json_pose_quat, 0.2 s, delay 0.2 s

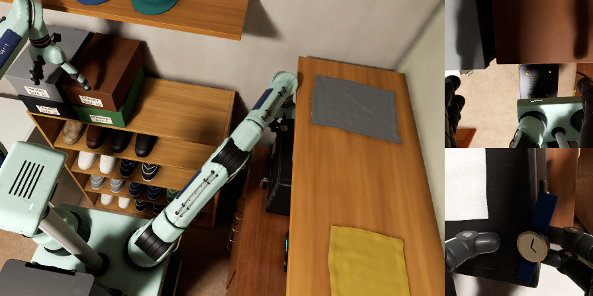R 614 -657 299, 0 -29 -96, 15 95 -28, 46, tips 0 -35 159, 15 34 160, -15 34 160. L 490 224 513, 0 0 -100, 0 -100 0, 152, tips 0 92 177, 15 -91 178, -15 -91 178. Camera -247 -434 1398, 54 3 -84, 16 -98 7
{"right": {"position": [0.614, -0.657, 0.299], "rotation": [0.008, 0.074, 0.987, -0.145], "gripper": 0.046, "thumb": [0.000, -0.035, 0.159], "index": [0.015, 0.034, 0.160], "middle": [-0.015, 0.034, 0.160]}, "left": {"position": [0.490, 0.224, 0.513], "rotation": [0.001, 1.000, 0.001, 0.000], "gripper": 0.152, "thumb": [0.000, 0.092, 0.177], "index": [0.015, -0.091, 0.178], "middle": [-0.015, -0.091, 0.178]}}

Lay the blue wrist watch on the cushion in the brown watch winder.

{"right": {"position": [0.614, -0.657, 0.303], "rotation": [0.000, 0.072, 0.984, -0.165]}}
